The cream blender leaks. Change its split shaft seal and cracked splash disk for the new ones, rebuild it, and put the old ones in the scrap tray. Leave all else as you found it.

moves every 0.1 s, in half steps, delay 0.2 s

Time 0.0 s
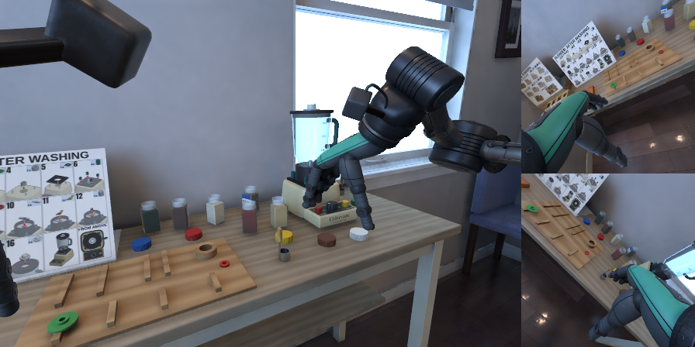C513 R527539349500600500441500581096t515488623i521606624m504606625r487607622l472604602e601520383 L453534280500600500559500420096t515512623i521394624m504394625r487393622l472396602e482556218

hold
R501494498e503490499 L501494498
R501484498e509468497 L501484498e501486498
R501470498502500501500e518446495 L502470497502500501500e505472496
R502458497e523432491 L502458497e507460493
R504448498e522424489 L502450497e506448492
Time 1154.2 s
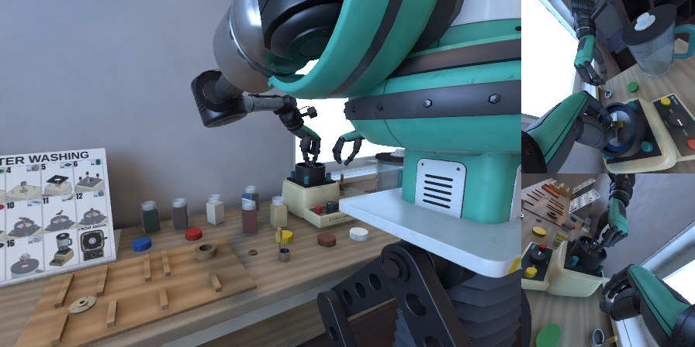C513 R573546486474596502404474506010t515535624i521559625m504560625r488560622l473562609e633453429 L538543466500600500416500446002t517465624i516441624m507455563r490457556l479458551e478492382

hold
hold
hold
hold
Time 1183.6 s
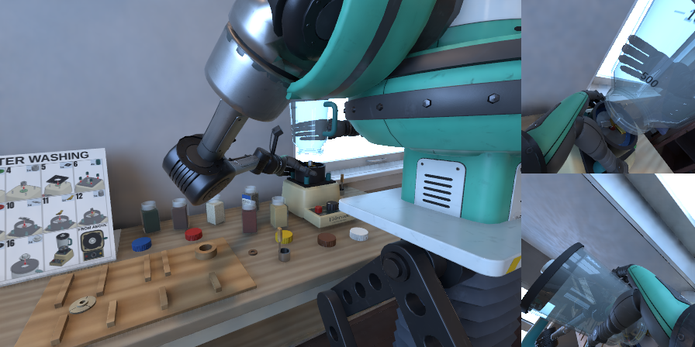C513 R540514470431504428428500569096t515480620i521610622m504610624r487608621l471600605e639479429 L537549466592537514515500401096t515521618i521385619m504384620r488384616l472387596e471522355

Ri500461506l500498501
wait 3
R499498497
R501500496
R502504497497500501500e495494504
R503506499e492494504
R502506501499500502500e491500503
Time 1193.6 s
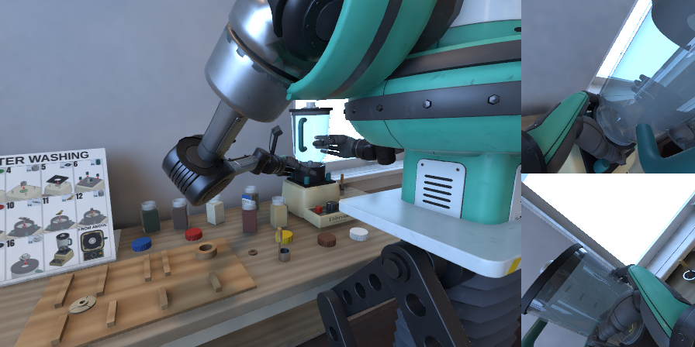C513 R544525465405500531531500595096t515480620i521609623m505608624r488606622l472605601e657499412 L537549466592537514514500401096t514510623i520395624m504397626r488399622l472395601e470522355

R492500490500534500500
R492500490500534500500
R492500490500534500500
R491500492500532500500
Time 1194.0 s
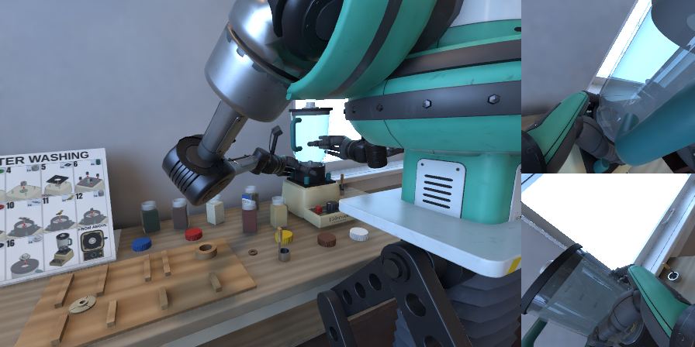C513 R543525464415501553553500585096t515480620i521608623m505608624r488606622l472605601e649505414 L537549466592537514514500401096t514510623i520395624m504397626r488399622l472395601e470522355

R490500493500530500500
R492498494500530500500e445526513
R492498494500528500500e442512521 Lt501451500i500529504r500509501
R491498496500526500500e440504524
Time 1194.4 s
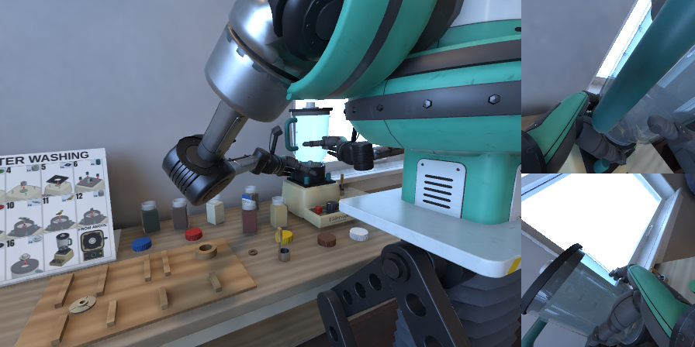C513 R543525463429501570570500571096t515480620i521608623m505608624r488606622l472605601e640512416 L537549466592537514514500401096t514510624i520395624m504397626r488399622l472395601e470522355

R491498496502526501500e443502519
R492498494500524500500e445504516
R492498497500522500500e450504512
R492500497500520500500e457504509
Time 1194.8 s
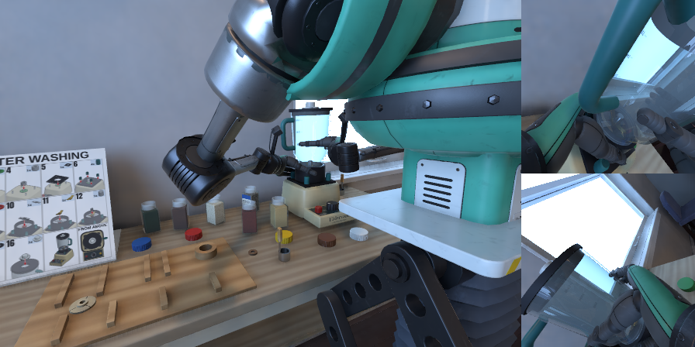C513 R542525462442500582582500558096t515480620i521608623m505608624r488606622l472605601e629513419 L537549466592537514514500401096t514510623i520396624m504397626r487399622l472395601e470522355

Re469502506
R496500499500506500500
hold
hold
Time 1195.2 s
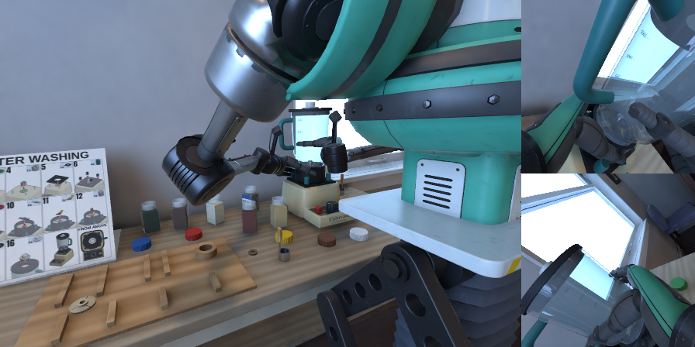C513 R542525462450500587587500550096t515480620i521608623m505608624r488606622l472605601e623513421 L537549466592537514514500401096t514510623i521396624m504397626r487399622l472395601e470522355

R500498500
hold
Lt501452500i500526504m500518500r500510501
hold
R500498500
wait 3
Rt499534505i500462505m499490501r500488503
Rt498519505i500479505m499494501r500493502
Rt500502501i500498501m500499500r500499500
Rt500499500i500501500m501501500r500501499l500501499
Rt500499499i500501499m501502499r500502499l500502499
Rt500499499i500500499m500502498r500502499l500503498
Rt500498498i500503498m500503498r500502499l500503498
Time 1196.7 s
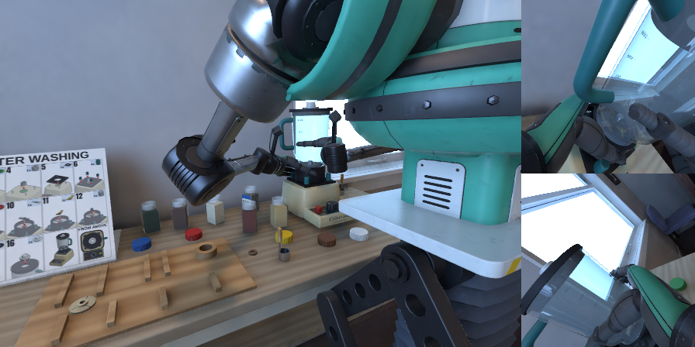C513 R542525462450500587587500550096t515478619i521611622m504609623r488607621l472605601e623513421 L537549466592537514515501401096t514510623i521396624m504397626r487399622l472395601e470522355

R499500497t501495496i501510493m500508495r500509494l500508494 Lt500452501
Rt502491493i501514488m500513491r500511493l499510492
Rt500492493i501512488m500513491r500513491l499510492
Ri500506494m499507495r500509493l499507494
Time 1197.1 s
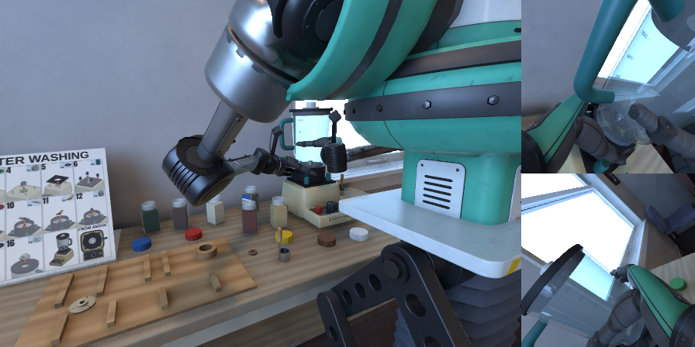C513 R542525462450500587587500550096t515474616i521617619m505616619r488614617l472613596e623513421 L537549466592537514515501401096t514510623i521396624m504397625r487399622l472395601e470522355

Rt499499499i500501500r500506495
Rt500501501
hold
hold
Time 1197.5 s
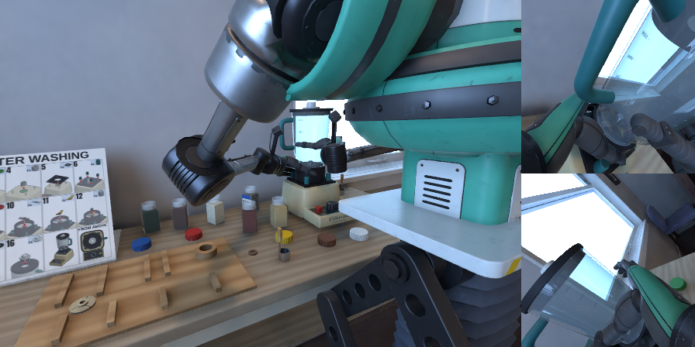C513 R542525462450500587587500550096t515468611i521625611m504625612r488625609l471621588e623513421 L537549466592537514515501401096t514510623i521396624m504397625r487400622l472395601e470522355

R501500503500496500500
R501500506500490500500
R501500506500482500500
R504500505500478500500
R507500505500476500500
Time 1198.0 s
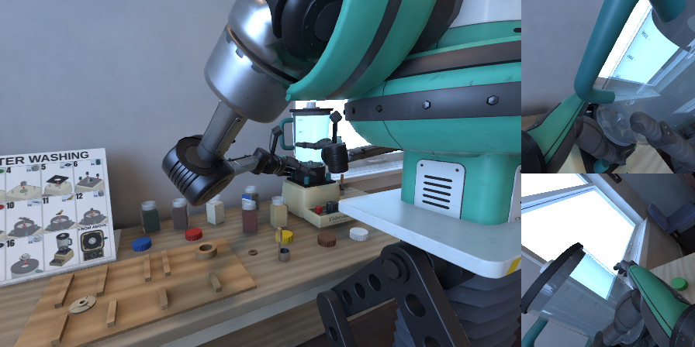C513 R542526462445501583583500555096t515469612i521625611m504625612r488626608l471621588e626512421 L537549466592537514515500401096t514510623i521397624m504397625r487400622l472395601e470522355

R507498505500476500500
R505498503500474500500 Lt501453501m500518501
R504500505500472500500
R505498506500470500500
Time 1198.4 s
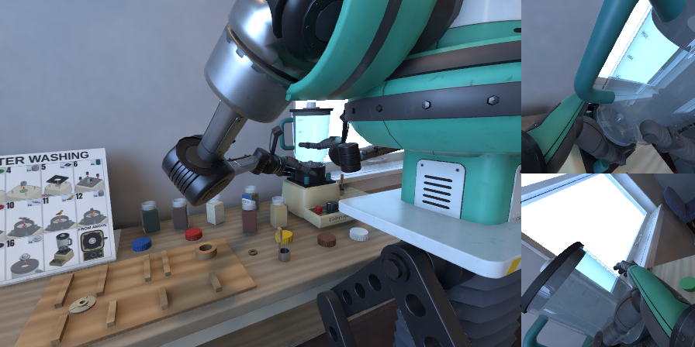C513 R542526463433501574574500567096t515469612i521625611m504625612r488626608l471621588e635508421 L537549466592537514515500401096t514510623i521396624m504397626r487400622l472395601e470522355

R506498509502468501500
R506500509500468500500
R507500507500466500500
R505498506500466500500
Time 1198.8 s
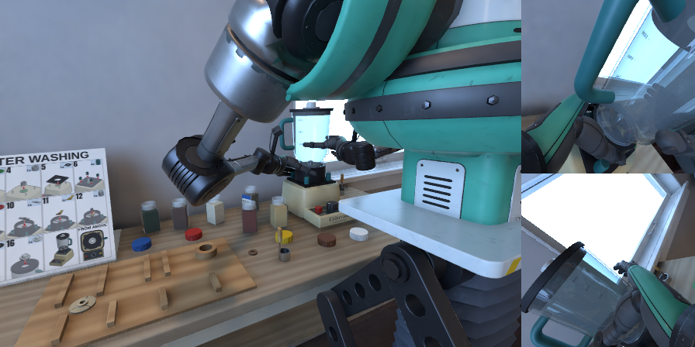C513 R542526464419500558558500581096t515469612i521625611m504625612r488626608l471621588e645502419 L537549466592537514515501401096t514510623i521397624m504397626r487400622l472395601e470522355

R504498508500464500500
R503498509500464500500
R505498511500464500500
R503500509500462500500
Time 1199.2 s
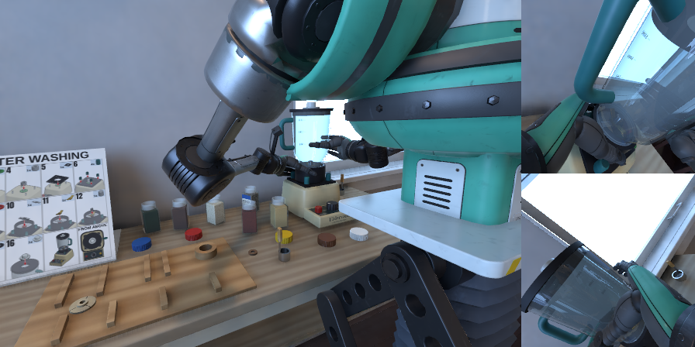C513 R542525465407500537537500593096t515469612i521625611m504625612r488626608l471621588e654495417 L537549466592537514515501401096t514510623i521397624m504397626r487400622l472395601e470522355

R502498511500462500500
R502498511500462500500
R500498510500462500500
R500498510500462500500
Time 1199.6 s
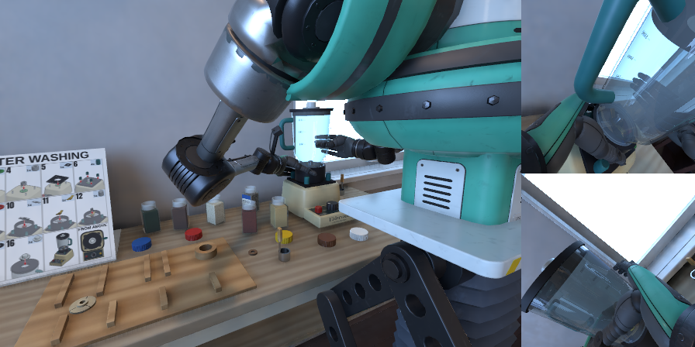C513 R542525466400499508508500600096t515469612i521625611m504625612r488626608l471621588e658491414 L537549466592537514515501401096t514510623i521397624m504397626r487400622l472395601e470522355

R500498510501462498500 Lt501454501r501511502
R500498510501464498500
R498500511500464500500
R496498509500464500500 Lr501510501
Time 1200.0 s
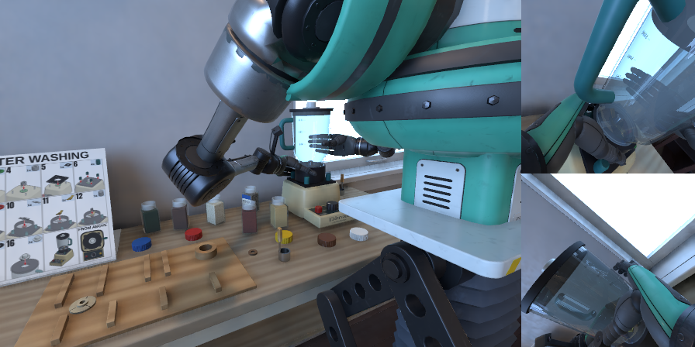C513 R542525467401500485485500599096t515469612i521625611m504625612r488626608l471621588e658489416 L537549466592537514515501401096t514510623i521397624m504397626r487400622l472395601e470522355

R494498508500462500500
R494498505500464500500
R494500505498464499500e453476536
R495500507498466499500
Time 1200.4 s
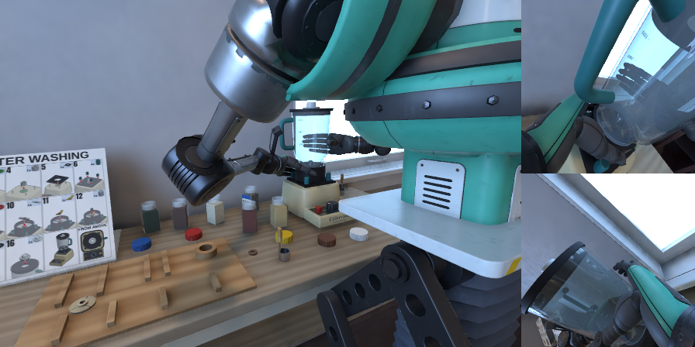C513 R542525469409500458458500591096t515469612i521625611m504625612r488626608l471621588e651485422 L537549466592537514515501401096t514510623i521397625m504398626r487400622l472395601e470522355

R495498507500466500500
R495498504500468500500
R496498502500468500500
R496500502500470500500
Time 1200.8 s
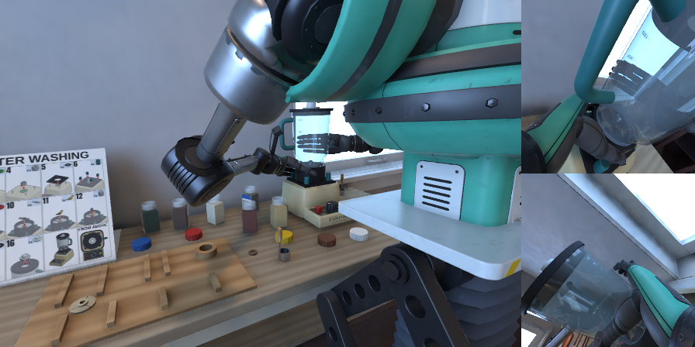C513 R541525469420500440440500580096t515469611i521625611m504625612r488626608l471621588e641482428 L537549466592537514515501401096t514510623i521397625m504398626r488400622l472395601e470522355

R495500504500472500500
R495498504500474500500
R495498504500476500500
R496500502500478500500
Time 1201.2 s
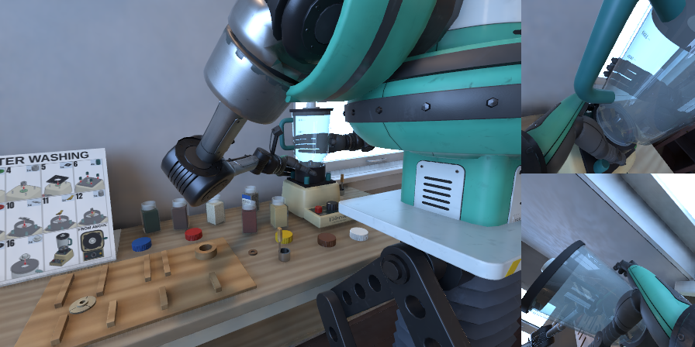C513 R541525469434500425425501566096t515469611i521625611m504625612r488626608l471621588e629484431 L537549466592537514515501401096t514510623i521397625m504398626r488400622l472395601e470522355

R494500501500480500500
R496498499500484500500
hold
hold
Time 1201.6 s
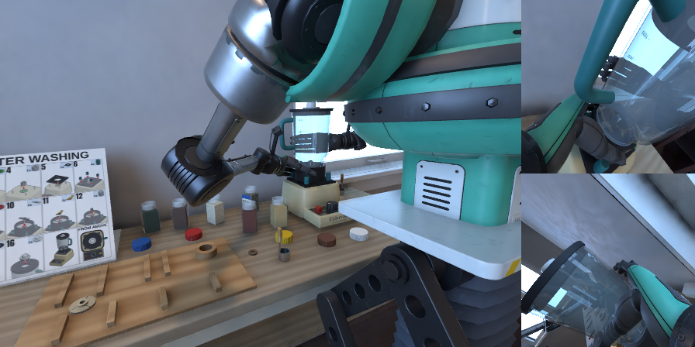C513 R540525470446500416416501554096t515469611i521625611m504625612r488626608l471621588e619487433 L537549466592537514515501401096t514510623i521397625m504398626r488400622l472395601e470522355

hold
Rt500506504i500495504m500496504r500495504l501497503
Rt500510507i500490508m500490508r500490508l501492508
Rt500510507i500488509m500488509r500488509l501491508
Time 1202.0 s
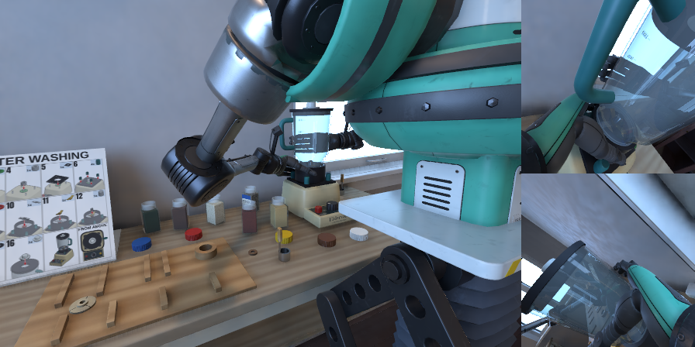C513 R540525470448500415415501552096t515470612i521623612m504624613r488625609l471620589e619487433 L537549466592537514515501401096t514510623i521397625m504398626r488400622l472395601e470522355

Rt500498499i500487508m500487508r500488508l500490508
Rt500495496i500486507m500487506r500487506l500489508
R498498499500498500500t501501499i500494502m500499499r500493503l500493505
Rt500507503m500503498
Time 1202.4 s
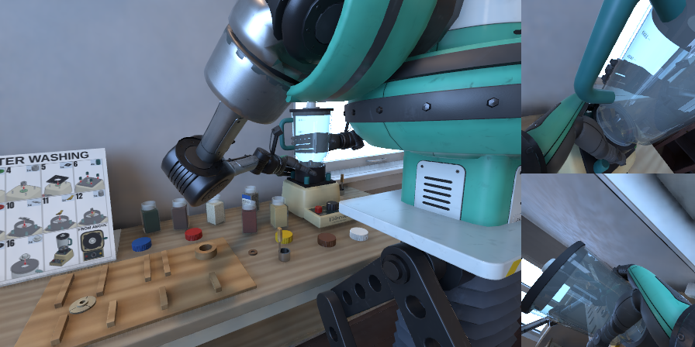C513 R540525470448500415415501552096t515470614i521612622m504610624r488609620l472608600e619487433 L537549466592537514515501401096t514510623i521397625m504398626r488400622l472395601e470522355

Rt500508504r500498501
Rt499507504i500497502m500498501r500499500l500499501
Rt500506503i500494503m500496502
Rt500507503i500491504m500495502r500497501l500498501
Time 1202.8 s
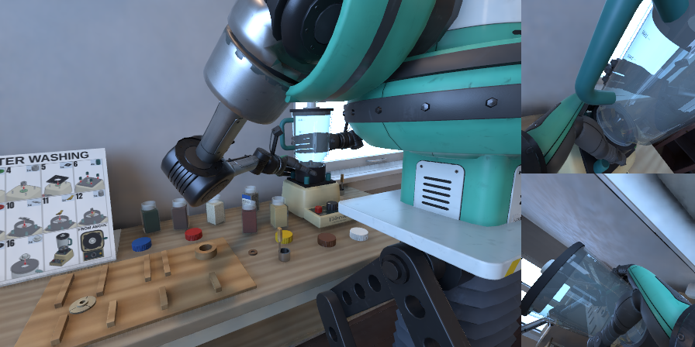C513 R540525470448500414414501552096t515477617i521612621m504612622r487609621l472604602e618488433 L537549466592537514515501401096t514510623i521397625m504398626r488400622l472395601e470522355

R499500497500500500500t500508503i500488505m500495502l500498501 Lt502454501i500525504r499510502
R501500496500506500500
R502500494500512500500t499509503i499487505r500497501
R503498492500518500500t499511503r500496501
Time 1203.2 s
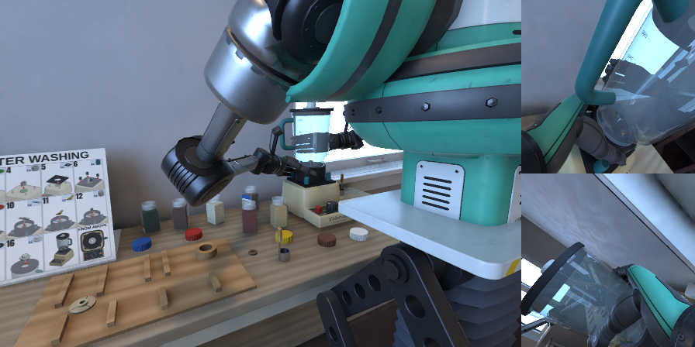C513 R540525470447500415415501553096t515478618i522612622m504610624r487608621l472602604e619487433 L537549466592537514515501401096t514510623i521397625m504398626r487400622l472395601e470522355

R504498491500520500500 Lr500508501
R504498491500522500500t499513504i499486505m500495501
R504498491500522500500
R503500492501524498500t499515504i500484505m501494501r501496501
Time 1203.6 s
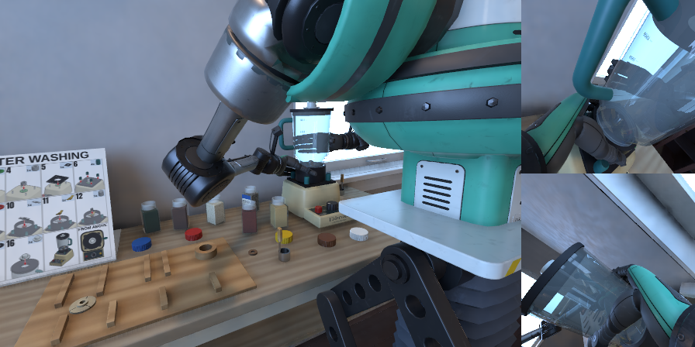C513 R541525470436500423423500564096t515478618i521612621m504609624r487608621l472602604e629484432 L537549466592537513514501401096t514511623i521397625m504398626r487400622l472395601e470523355

R503500492501526498500
R501498491500528500500t498516504i500484505m500493501r501495501
R501498491500528500500t497517504i499485505l500499501
R501498491500528500500t497518504i499484505m500492501l500501499
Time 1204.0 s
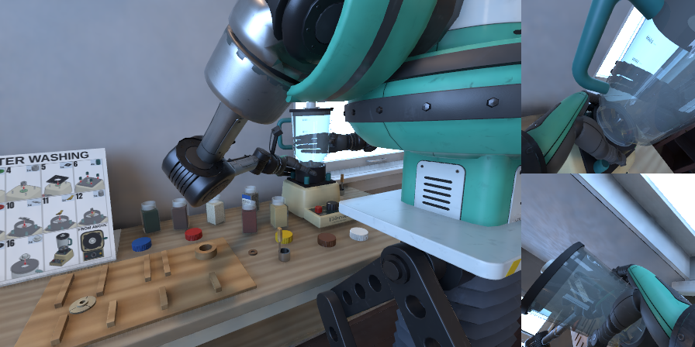C513 R541525469424500435435501576096t516479619i521611622m504610624r488608621l472602604e639483428 L537549466592537513514501401096t514511623i521397625m504398626r487400622l472395601e470523355

R501498491500530500500
R501500491500532500500t497520505i500482506m501491502r500494502l500497501
R501500491500532500500
R501500488499534502500t496522505i500481506l500499500
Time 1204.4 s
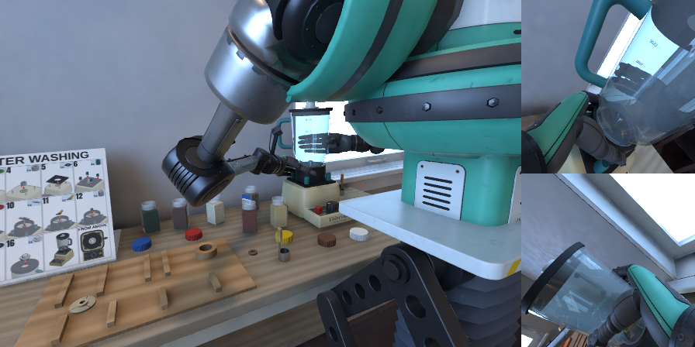C513 R542525469412500452452500588096t516479619i521611622m504610624r488608621l472601604e649484423 L537549466592537513514501401096t514511623i521397625m504398626r487400622l472395601e470523355

R499500487499534502500t496525506m500492501r501494502l500501500
R499498487500534500500
R496498488500534500500t496527506i499481506r501493502
R496498488500534500500t496528506i499480506m500491501l500499501e518522478
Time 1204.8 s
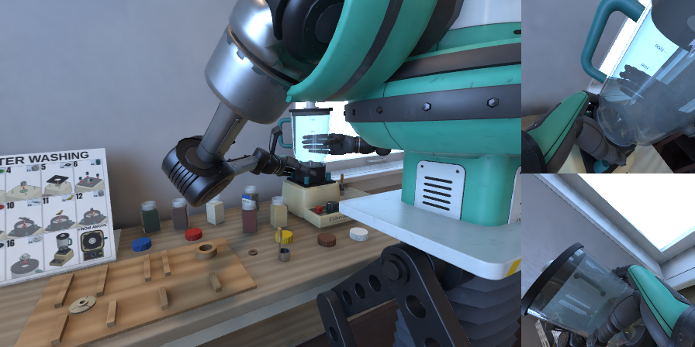C513 R542525468403500474474500597096t515478619i522611622m504609624r488607622l472601604e656488417 L537549466592537513514501401096t514511623i521397625m504398626r487400622l472395601e470523355

R496498488500534500500t497529506i499479506l500502499e510518482
R496500488500534500500t497530506i499478506m501490501l500499501
R496500488500534500500
R495500489500534500500t497531505i500478506m501489501r501491502
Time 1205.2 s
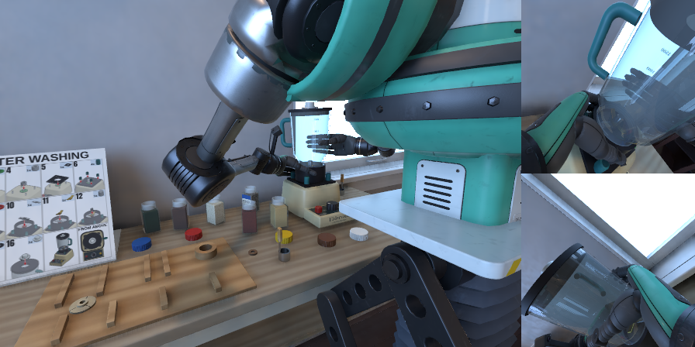C513 R542525467400500497497501600096t515479619i521610622m504609624r488608622l472602604e659492413 L537549466592537514514500401096t514510623i521397625m504398626r487400622l472395601e471522355

R494500491500534500500t497532505i500477506m500488501r500490502l500499500
R492500490500534500500t497533505i500476506m500487501l500502499
R492500490500534500500
R492500490500534500500t496534505i499474507m501485502r501489503
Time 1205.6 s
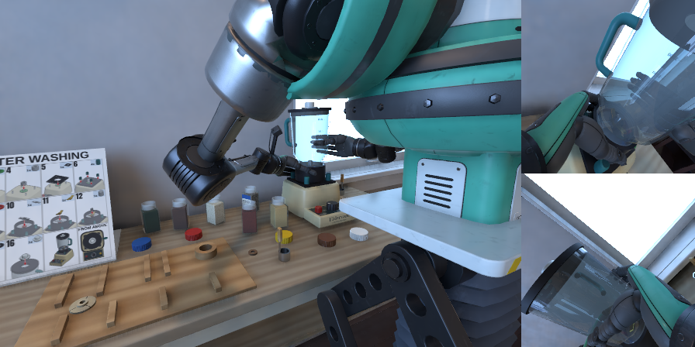C513 R543525466402500521521501598096t516481620i521611622m504610624r488608621l472602603e657495413 L537549466592537514515500401096t515510623i521397625m504398626r487400622l472395601e471522355

R493500493500534500500
R493500493500534500500t496535505i499473507r501488503l500498501
R491500492500534500500
R491500492500532500500
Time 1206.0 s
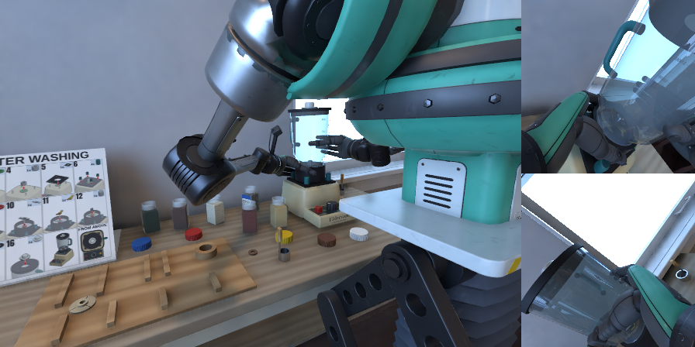C513 R542525465410500543543500590096t515481620i521611622m504610624r488608621l472603603e652500415 L536549466592537514515500401096t515510623i521397625m504398626r487400622l472395601e471522355

R490500493500530500500t496535505l500502499
R492500494500530500500e449530514
R492500494499530502500
R491500496499528502500t496534505r500488503l500499501
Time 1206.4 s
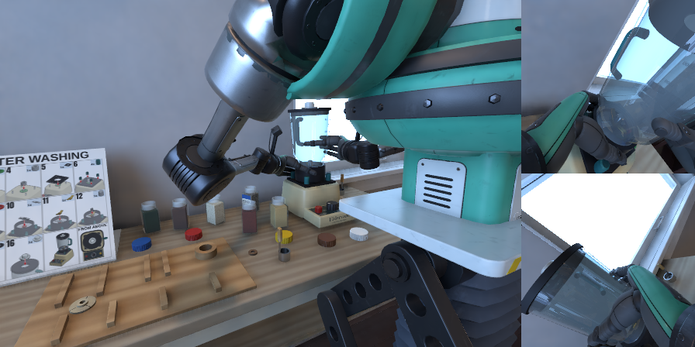C513 R542525464421500561561500579096t515481620i522611622m504610624r488608621l472603603e643507417 L537549466592537514515500401096t515510623i521397625m504398626r487400622l472395601e470522355

R491500496500526500500
R491500496500526500500 Lt500454501i499525504r501509501
R489500498500526500500e447518510
R491500499500524500500e448508513
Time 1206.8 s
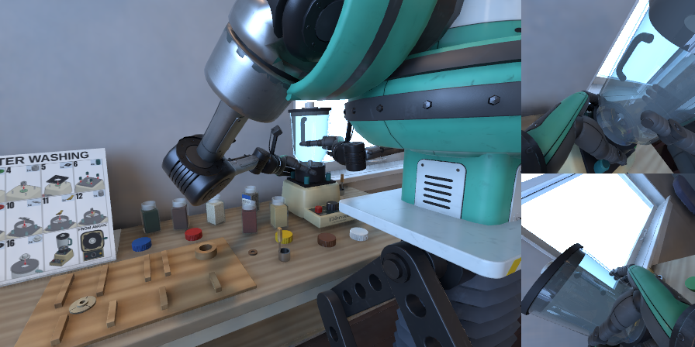C513 R542525463434500575575500566096t515481620i521611622m504610624r488608621l472602603e634512418 L537549466592537514515500401096t515510623i520397625m504398626r487400622l472395601e470522355

R490500500500522500500e452502513
R492502502500520500500e457504509
R493502500500518500500e461504507
hold
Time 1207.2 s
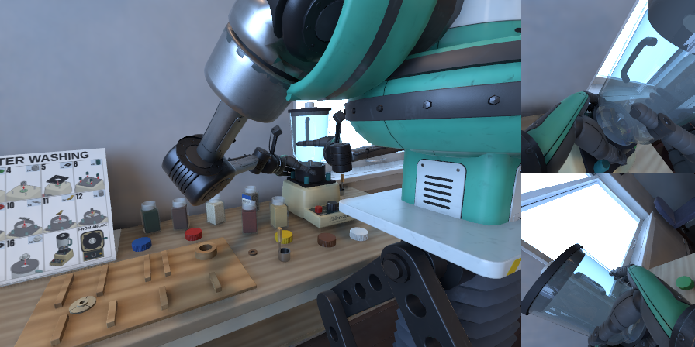C513 R541525463446500584584500554096t515481620i522611622m504610624r488608622l472602603e625514420 L536548466592537514515500401096t515510623i520396625m503398626r487401622l472395601e470522356

Rt497533505m500485502r500487503l500501500 Lt499454501i501526504
hold
Rt497532505l500498501
Rl500497501
R500500500l499499501
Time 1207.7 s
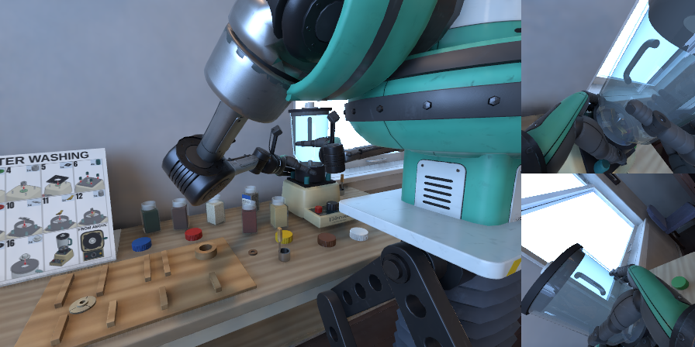C513 R541525463450500587587500550096t515481620i522611622m504609624r488608622l473601604e622514421 L537549466592537514515500401096t515510623i521396625m503398626r487400622l472395601e470522356

Rl499501500 Lt498454501
hold
Rl501500500
R500500500
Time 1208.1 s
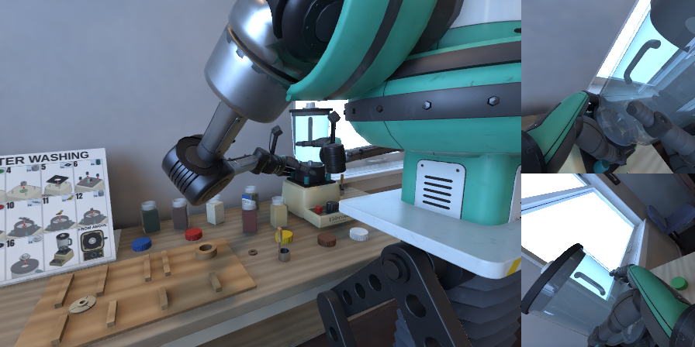C513 R541525462450500587587500550096t515481620i521611622m504609624r488608622l472601604e623514421 L537549466592537514515500401096t515510623i521397625m504398626r487400622l472395601e470522355

hold
Rt496531505l499498501
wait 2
Rt498519505i500486505m500492502r501493502l500499500
Rt500502500i500499500m500499500r500499500l501500500
Rt500499500i500501500m500501500r500501500
Rt500499499m500502498r500502499l500501499
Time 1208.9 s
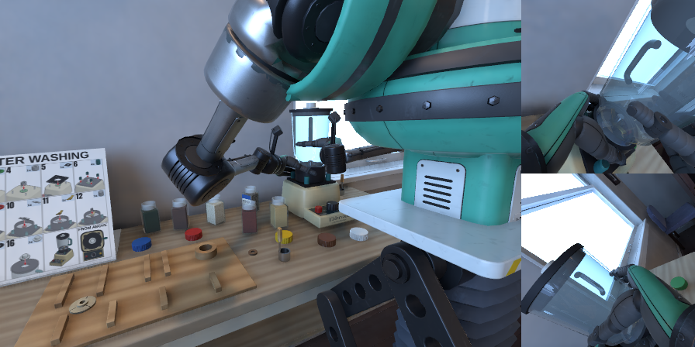C513 R541526462450500587587500550096t515480620i521612622m504610624r488608622l472600604e623514420 L537549466592537514515500401096t514510623i521397625m504398626r487400622l472395601e470522355

Rt500499499i500502499m500502498r500502499l500502499
Rt500498498m500503498r500503498l500503498
Rt500495496i500507494m500507495r500508494l499511493
Rt501493494i500510490m500510493l499514489
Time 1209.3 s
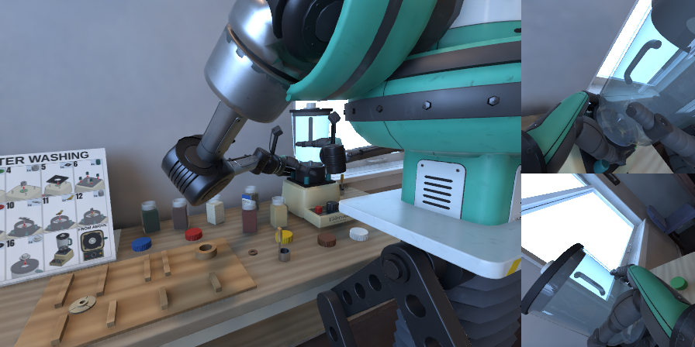C513 R541526462450500587587500550096t515477618i521614621m504612622r488610621l473603603e623514420 L537549466592537514515500401096t514510623i521397625m504398626r487400622l472395601e470522355

Rt499496496i500508492m500507495r500508494l499513489
Rt500500499i500503498r500506496
Ri500499502
hold
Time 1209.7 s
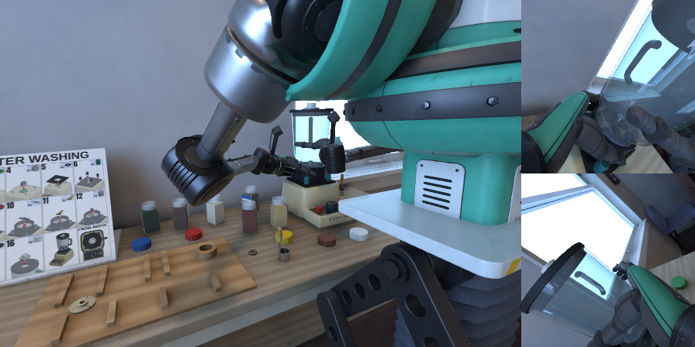C513 R541525462450500587587500550096t515471613i521623612m504621616r487619614l473614595e623514420 L537549466592537514515501401096t514510623i521397625m504398626r487400622l472395601e470522355

R500498500500496500500
R498498503500488500500l499503497
R499498509500480500500
R503500509500472500500
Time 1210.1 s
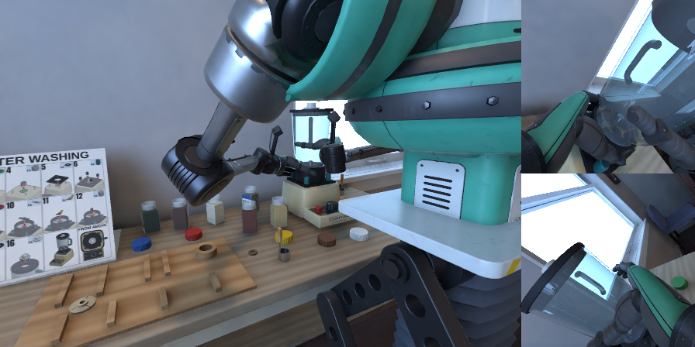C513 R541525463447500585585500553096t515473614i521621615m504622616r487622612l472615594e624513421 L537549466592537514515501401096t514510623i521397625m504398626r487400622l472395601e470522355

R507500507500468500500
R508500506500464500500
R505498506500464500500
R505500506500464500500
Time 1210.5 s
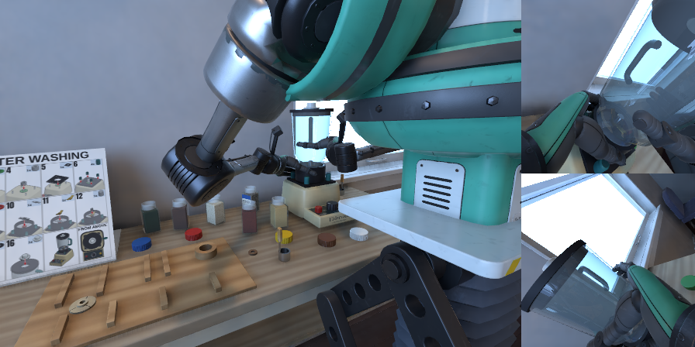C513 R541525464430500572572500570096t515473614i521621615m504622616r487622612l472615594e635508421 L537549466592537514515501401096t514510623i521397625m504398626r487400622l472395601e470522355

R505498506500468500500
R507500505498472499500
R503500502498480499500 Lt501454502i499525504
R502500501500488500500
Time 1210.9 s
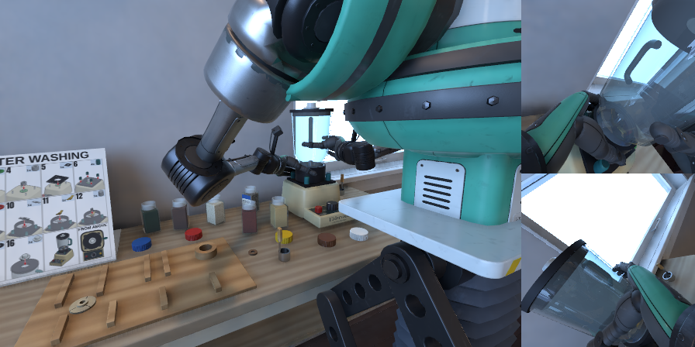C513 R541525465417500556556500583096t515473614i521621615m504622616r487622612l472615594e645502419 L537549466592537514515501401096t514510623i521397625m504398626r487400622l472395601e470522355

hold
R502500501500500500500
hold
Rt500502501i500496502m500498501r500497502l500498502
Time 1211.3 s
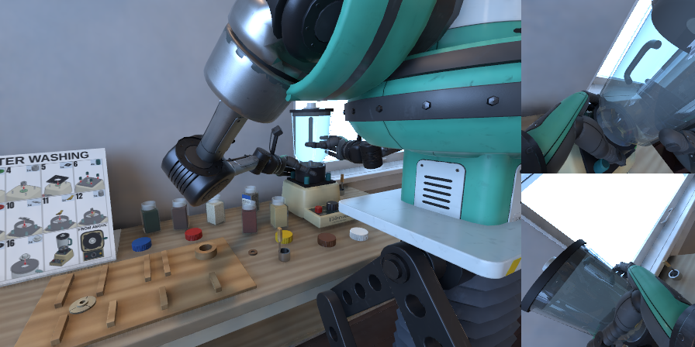C513 R541526465413500550550501587096t515473614i521621615m504622616r487622612l472615594e647500419 L537549466592537514515501401096t514510623i521397625m504398626r487400622l472395601e470522355

Rt500507504i500491506m500492505r500492506l500493506
Rt500512507i500488508m500488508r500488508l500489508
Rt500506505i500488507m500489507r500487507l500490507
R500498500t500496498i500498501m500488505r500488504
Rt501506502i500491504m500500499r500498500l499500500
